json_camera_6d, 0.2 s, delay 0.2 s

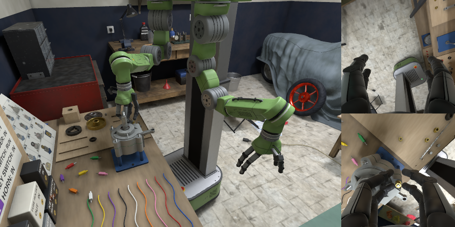R -189 23 887, 1 85 52, 42 -48 77, 16, tips 18 -16 147, 18 16 146, -18 16 147, -18 -15 146. L 344 208 756, 1 85 52, -100 2 -2, 126, tips 18 74 147, 18 -74 147, -18 -74 147, -18 74 147. Base. Camera 645, -1 -85 -52
{"right": {"position": [-0.189, 0.023, 0.887], "rotation": [-0.909, -0.211, 0.360, 0.417, -0.479, 0.772], "gripper": 0.016, "thumb": [0.018, -0.016, 0.147], "index": [0.018, 0.016, 0.146], "middle": [-0.018, 0.016, 0.147], "ring": [-0.018, -0.015, 0.146]}, "left": {"position": [0.344, 0.208, 0.756], "rotation": [0.031, 0.519, -0.854, -0.999, 0.023, -0.023], "gripper": 0.126, "thumb": [0.018, 0.074, 0.147], "index": [0.018, -0.074, 0.147], "middle": [-0.018, -0.074, 0.147], "ring": [-0.018, 0.074, 0.147]}, "base": [0.000, 0.000, 0.000]}

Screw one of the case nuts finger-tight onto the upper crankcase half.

{"right": {"position": [-0.189, 0.027, 0.882], "rotation": [-0.999, -0.013, 0.041, 0.042, -0.528, 0.848], "gripper": 0.016, "thumb": [0.018, -0.016, 0.147], "index": [0.018, 0.016, 0.147], "middle": [-0.018, 0.017, 0.147], "ring": [-0.018, -0.016, 0.147]}, "left": {"position": [0.344, 0.208, 0.756], "rotation": [0.031, 0.520, -0.853, -0.999, 0.022, -0.023], "gripper": 0.126, "thumb": [0.018, 0.074, 0.147], "index": [0.018, -0.074, 0.147], "middle": [-0.018, -0.074, 0.147], "ring": [-0.018, 0.074, 0.147]}, "base": [0.000, 0.000, 0.000]}
